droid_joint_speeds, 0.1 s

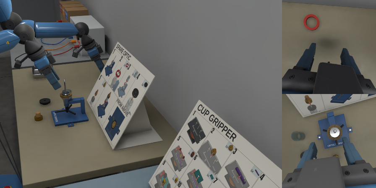R joints -26 3 104 0 -81 0, 496 -7 154, 39 20 -90, 45 -89 -1, 66. L joints 23 12 76 0 -63 0, 562 418 63, 39 16 -91, 39 -92 0, 64. Torso joints 845. Base. Camera 1040 -1197 702, -15 89 -42, 98 17 2

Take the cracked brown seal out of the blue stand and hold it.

[0.02, 0.25, -0.52, -0.07, 0.27, 0.05, 0.30, 0.01, -0.01, 0.02, 0.01, 0.00, -0.01, 0.32, 0.000, 0.000, 0.000, 0.00]
